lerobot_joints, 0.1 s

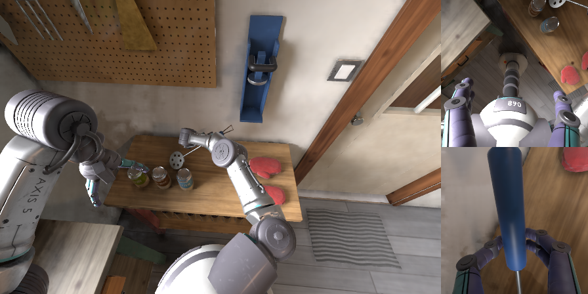R joints 96 24 45 49 83 73 53, 470 -348 954, 11 -64 -76, -90 26 -35, 20, tips 0 -16 95, 8 15 96, -8 15 96. L joints 142 0 84 53 138 115 -28, 276 0 1290, 0 0 -100, 0 -100 0, 83, tips 0 50 96, 8 -49 97, -8 -49 97. Torso joints 381. Camera 37 -48 1612, 45 -39 -80, -65 -76 0
{"right_j1.pos": 96.2, "right_j2.pos": 24.2, "right_j3.pos": 44.8, "right_j4.pos": 48.5, "right_j5.pos": 82.9, "right_j6.pos": 72.8, "right_j7.pos": 52.7, "right_grip.pos": 24, "right_thumb_x.pos": 0.0, "right_thumb_y.pos": -16.0, "right_thumb_z.pos": 95.4, "right_index_x.pos": 7.6, "right_index_y.pos": 15.0, "right_index_z.pos": 95.8, "right_middle_x.pos": -7.6, "right_middle_y.pos": 15.1, "right_middle_z.pos": 96.3, "left_j1.pos": 142.2, "left_j2.pos": 0.4, "left_j3.pos": 84.4, "left_j4.pos": 53.4, "left_j5.pos": 137.5, "left_j6.pos": 115.2, "left_j7.pos": -28.4, "left_grip.pos": 100, "left_thumb_x.pos": 0.0, "left_thumb_y.pos": 50.0, "left_thumb_z.pos": 96.0, "left_index_x.pos": 7.6, "left_index_y.pos": -49.3, "left_index_z.pos": 96.7, "left_middle_x.pos": -7.6, "left_middle_y.pos": -49.3, "left_middle_z.pos": 96.7, "t1.pos": 381.2}

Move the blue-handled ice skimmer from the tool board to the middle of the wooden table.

{"right_j1.pos": 94.3, "right_j2.pos": 28.2, "right_j3.pos": 47.4, "right_j4.pos": 50.1, "right_j5.pos": 86.9, "right_j6.pos": 71.1, "right_j7.pos": 55.8, "right_grip.pos": 5, "right_thumb_x.pos": 0.0, "right_thumb_y.pos": 10.0, "right_thumb_z.pos": 81.8, "right_index_x.pos": 7.6, "right_index_y.pos": -5.9, "right_index_z.pos": 85.9, "right_middle_x.pos": -7.6, "right_middle_y.pos": -6.7, "right_middle_z.pos": 85.3, "left_j1.pos": 142.2, "left_j2.pos": 0.4, "left_j3.pos": 84.4, "left_j4.pos": 53.5, "left_j5.pos": 137.5, "left_j6.pos": 115.2, "left_j7.pos": -28.4, "left_grip.pos": 100, "left_thumb_x.pos": 0.0, "left_thumb_y.pos": 50.0, "left_thumb_z.pos": 96.0, "left_index_x.pos": 7.6, "left_index_y.pos": -49.3, "left_index_z.pos": 96.7, "left_middle_x.pos": -7.6, "left_middle_y.pos": -49.3, "left_middle_z.pos": 96.7, "t1.pos": 381.2}
